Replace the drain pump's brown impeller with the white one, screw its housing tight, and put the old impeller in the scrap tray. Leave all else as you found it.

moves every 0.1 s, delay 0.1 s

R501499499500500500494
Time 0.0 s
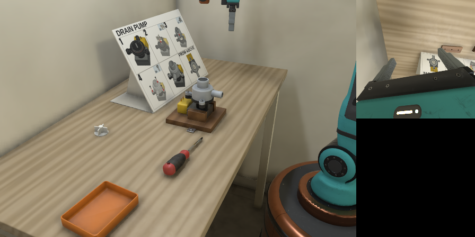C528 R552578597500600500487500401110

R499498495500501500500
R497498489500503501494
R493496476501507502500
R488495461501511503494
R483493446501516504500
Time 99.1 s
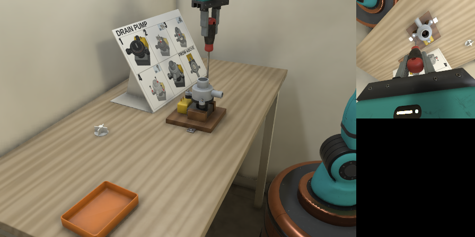C528 R523563508500600499414499449032

R510503492500575500500
R508503493500574500500
R507503494500574499500
R505503495500574499500
R503503496500574499500
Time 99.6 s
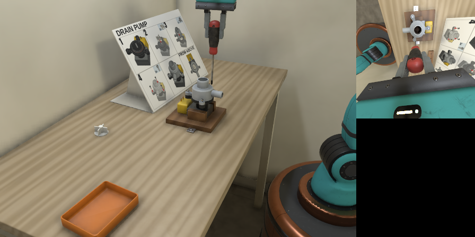C528 R526565505499600500412500547032

R502503498500574499500
R501504499500572499500
R501503500499554500500
R501501500499532500500
hold
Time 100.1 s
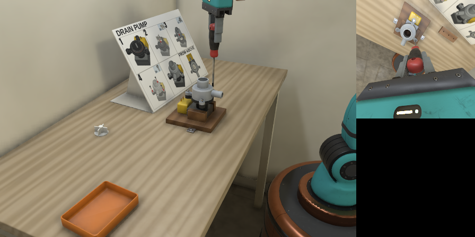C528 R526567504500600500477500597032

hold
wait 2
R501500501
R501502501501501500500
R501506501
R501510500500497500500
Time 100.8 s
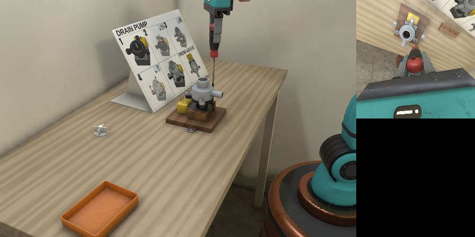C528 R526567505500600500481500598032

R501509500500478500500
R501506500500456500500
R501505500500438500500
R501504500501429500500
R502504500501426500500
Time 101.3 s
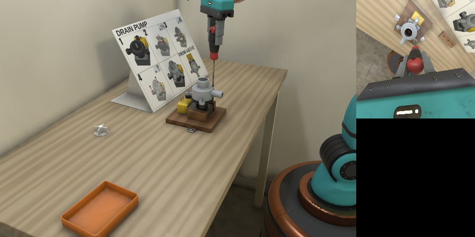C528 R526569505500600499440500580032

R502505499501425500500
R502505500501425500500
R502503500500426500500
R502503501500426500500
R502503501500426500500
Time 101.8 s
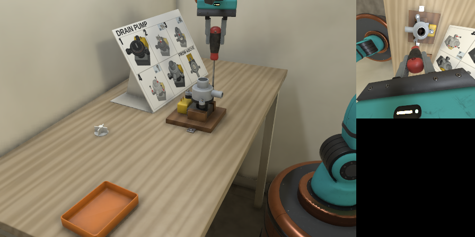C528 R526569505500600500400500492032

R502503500501425500500
R502503500501425500500
R502503501501425500500
R501503501500425500500
R501503502500426500500
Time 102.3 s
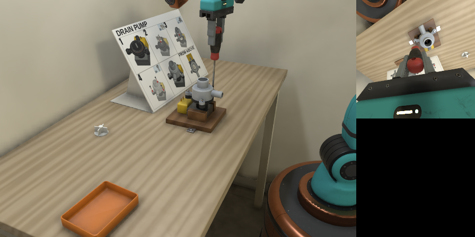C528 R526569504500600500454500411032

R501503502500426500500
R501503501500426500500
R501503501501425500500
R501503501501425500500
R501503501501425500500
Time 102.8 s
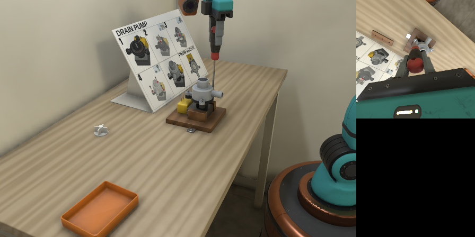C528 R527569505500600500551500414032

R500503501501426500500
R500503501501426499500
R500503501501425499500
R500503501501425500500
R500503500501425500500
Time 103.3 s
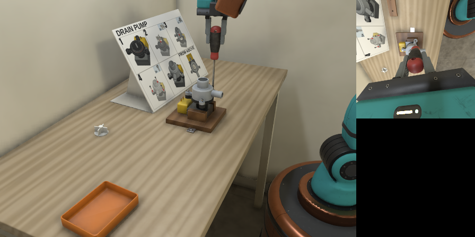C528 R526569505500600499600500498032

R500503500501426500500
R500500500501440500500
R500494500501462500500
R501492500501496500500
R501492500501529500500
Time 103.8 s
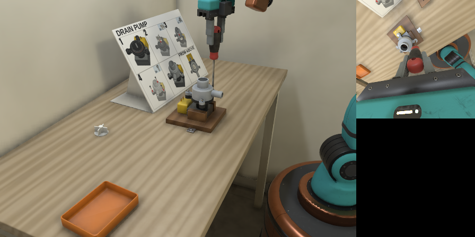C528 R526569505500600499571500571032

R502494500500554500500
R502497500500567500500
R502498500500572500500
R502498500500574501500
R502498500500575501500
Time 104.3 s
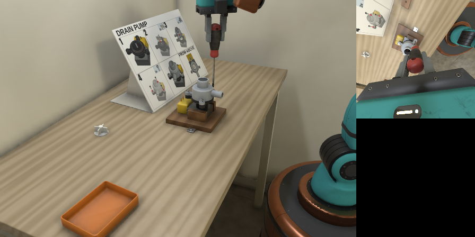C528 R526567505501600501600499504032

R502499500500575501500
R502499500500574501500
R501499500500574501500
R501498499500574501500
R501498499500575501500
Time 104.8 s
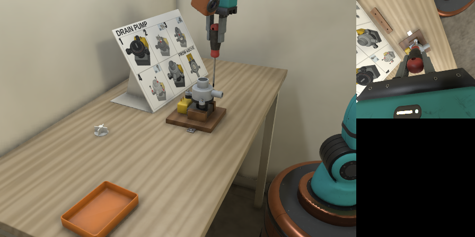C528 R526567505501600500556500417032

R501498499500575501500
R501499499500574500500
R501499500501574500500
R501499500501574500500
R501499500501575500500
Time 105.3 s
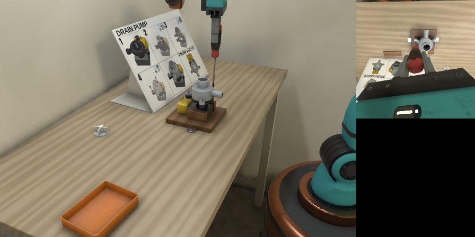C528 R526567505500600499458500409032

R501499499501575500500
R501499499500574500500
R501499499500573500500
R501499500500556500500
R501499500501534500500
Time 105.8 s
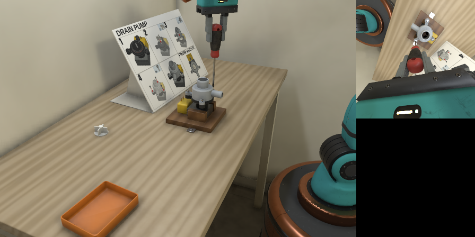C528 R526567505500600499401500487032

hold
hold
hold
hold
R500498500499523500500
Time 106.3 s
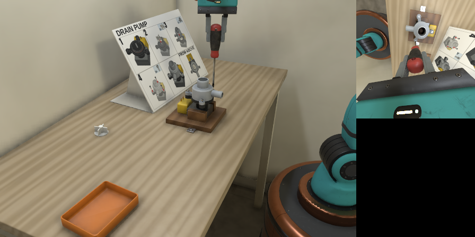C528 R526567505500600500400500507032

R500499499499545500500
R500499499499565500500
R500500499500571500500
R500503500500559499500
R500507500500537499500
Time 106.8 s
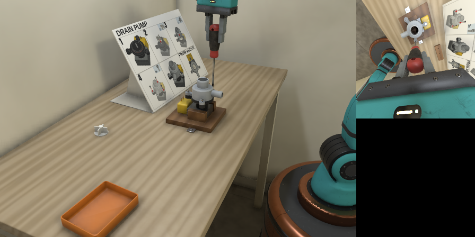C528 R526567504499600500432500573032

R501507500500503499500
R501505500500470500500
R502502500500445500500
R501502500500432500500
R501502500500427500500
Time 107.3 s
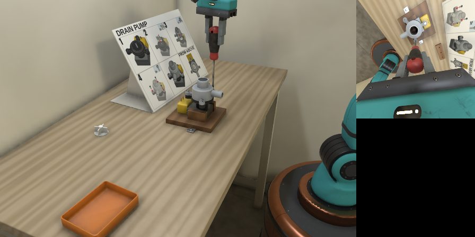C528 R526569504500600500412500547032

R502502500500425500500
R502502500500424500500
R502502500500424500500
R502502500500424500500
R502502501500425500500
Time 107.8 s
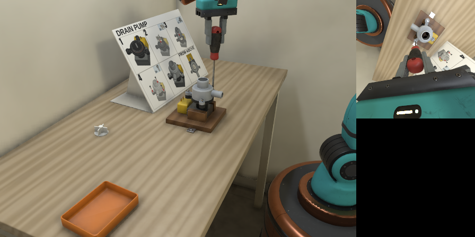C528 R526569504501600500413501450032

R502502501499425500500
R502502501499425500500
R502502501500424500500
R502502501500424500500
R501502501500424500500
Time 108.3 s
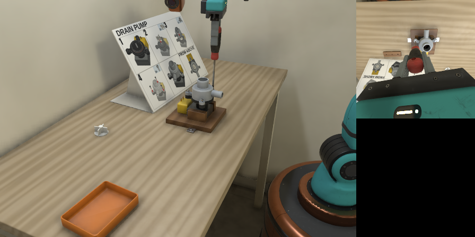C528 R526569505500600500497500400032

R501502501500425499500
R500502501500425499500
R501501501500425499500
R501501500500425500500
R501501500500424500500
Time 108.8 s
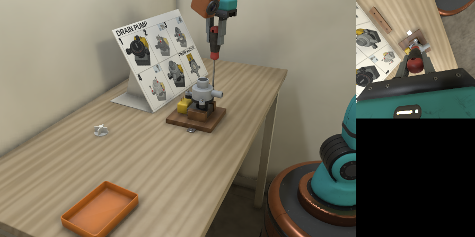C528 R526569505500600500584500445032

R500501500500424500500
R500501500500424499500
R500502500500425499500
R500502500500425500500
R501500500500435500500
